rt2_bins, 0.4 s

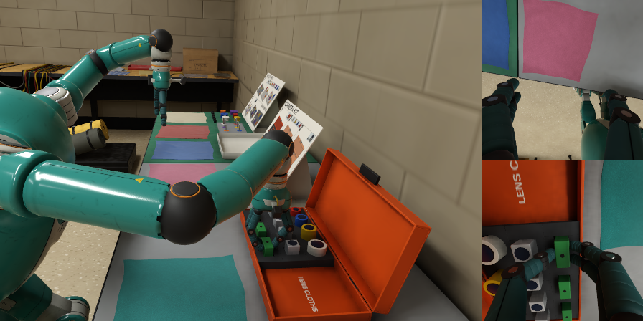R 599 -191 49, -1 0 -100, -99 14 1, 18, tips 0 -18 145, 12 17 147, -12 17 147. L 401 328 231, -1 0 -100, 0 -100 0, 126, tips 0 75 145, 12 -74 147, -12 -74 147. Base. Camera 314 -893 518, 27 90 -34, 96 -27 5

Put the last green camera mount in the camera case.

0 128 128 122 128 128 128 249 128 128 128 128 128 128 128 128 128 128 128 128 128 128 128 0 128 128 128 128 128 128 128 128 128 128 128 128
